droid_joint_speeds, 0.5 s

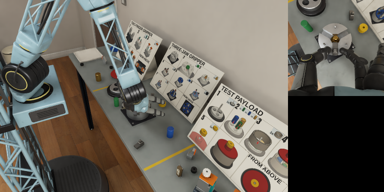R joints 37 29 -5 132 59 45 -65, 495 -168 84, 29 51 -81, 87 -49 1, 25, tips 0 -27 176, 30 124 157, 0 21 178, -30 124 157. Torso joints 537. Camera 157 -909 784, 36 71 -61, 90 -45 0

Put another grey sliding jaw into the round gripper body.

[-0.06, -0.24, -0.15, 0.07, -0.10, -0.12, 0.42, 0.85, 0.000, 0.004, -0.001, 0.000, 0.000, 0.000, 0.000, 0.001, 0.002, 0.000, 0.000, 0.000, 0.000]
